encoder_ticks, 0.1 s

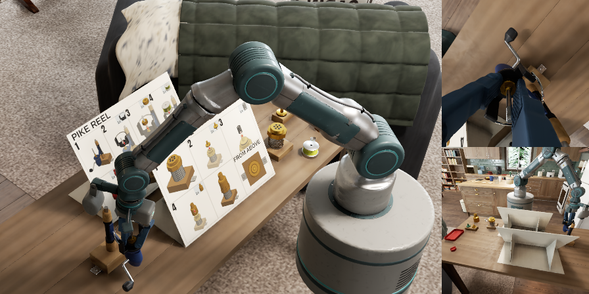R joints -56 46 92 -5 37 119, 388 514 145, 9 5 -99, 86 50 11, 22. Torso joints 263. Base. Camera -522 1134 1410, 52 -55 -66, -70 -71 3
1407,2569,3093,1995,2467,3407,22,263,0,0,2048

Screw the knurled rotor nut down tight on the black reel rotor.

1404,2571,3090,1975,2471,3528,9,263,0,0,2048
